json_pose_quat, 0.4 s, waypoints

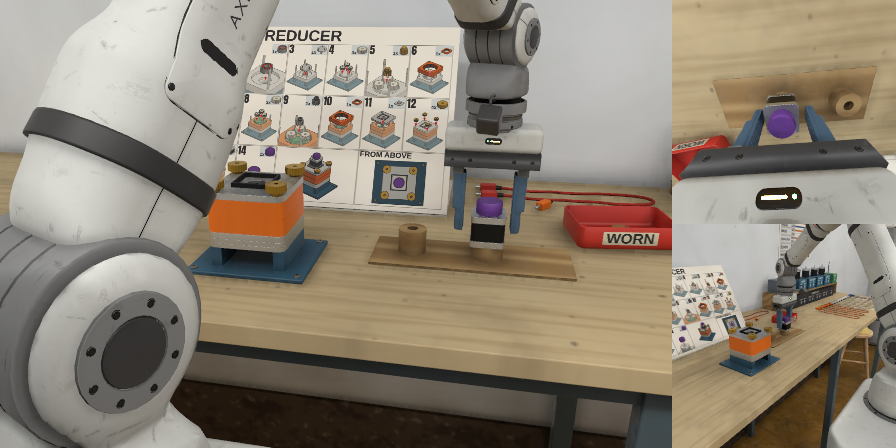R 556 -234 52, 0 0 -100, 0 100 0, 57. Base. Camera -222 -220 334, 91 21 -35, 22 -97 -1
{"arm": {"position": [0.556, -0.234, 0.052], "rotation": [0.002, 0.002, -1.000, -0.001], "gripper": 0.057}, "base": [0.000, 0.000, 0.000]}

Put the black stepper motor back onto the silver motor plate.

{"arm": {"position": [0.554, -0.236, 0.052], "rotation": [0.002, 0.000, -1.000, -0.001], "gripper": 0.045}}
